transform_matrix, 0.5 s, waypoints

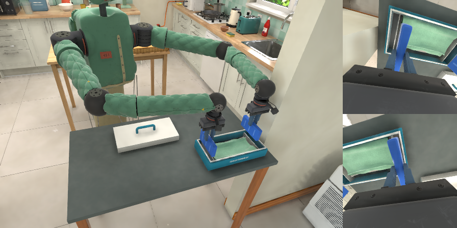R 870 212 143, 0 0 -100, -21 -98 0, 21. L 913 467 166, -1 0 -100, -21 -98 0, 21. Base. Camera 1418 -381 876, -66 44 -61, 52 85 4
right matrix: 0.977 -0.215 0.001 0.870 -0.215 -0.977 -0.001 0.212 0.002 0.001 -1.000 0.143; gripper: 0.021
left matrix: 0.977 -0.211 -0.006 0.913 -0.211 -0.977 -0.002 0.467 -0.005 0.003 -1.000 0.166; gripper: 0.021
base: 0.000 0.000 0.000

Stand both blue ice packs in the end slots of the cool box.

right matrix: 0.977 -0.215 0.001 0.870 -0.215 -0.977 -0.002 0.212 0.001 0.002 -1.000 0.143; gripper: 0.000
left matrix: 0.976 -0.219 0.000 0.936 -0.219 -0.976 -0.001 0.500 0.000 0.001 -1.000 0.143; gripper: 0.000
base: 0.000 0.000 -0.001
